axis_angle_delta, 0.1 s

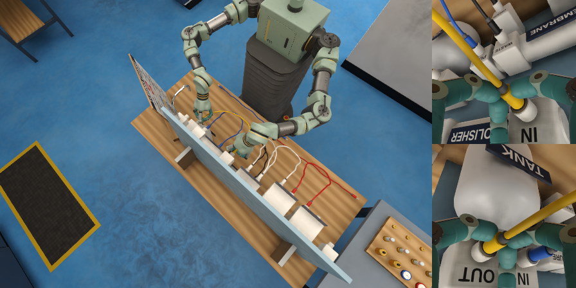R 634 -52 221, 41 25 -88, -7 97 24, 6, tips 0 -15 134, 7 6 130, -5 7 129. L 666 215 339, 21 -27 -94, 11 96 -25, 7, tips 0 15 133, 8 -7 132, -4 -8 131. Base. Camera 912 394 1301, -20 -26 -94, -69 73 -5

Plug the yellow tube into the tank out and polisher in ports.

right position: 0.2 0.0 -0.1; rotation: -0.59 -0.20 0.78 0.2; gripper: 0.0; thumb: 0.0 1.6 -1.1; index: -1.2 -0.9 -1.1; middle: 1.1 -1.0 -1.0
left position: 0.1 0.0 0.0; rotation: -0.06 -0.46 -0.88 0.2; gripper: 0.0; thumb: 0.0 -1.5 -1.0; index: -1.5 1.1 -1.4; middle: 1.1 1.1 -1.3
base: 0.0 0.0 0.0
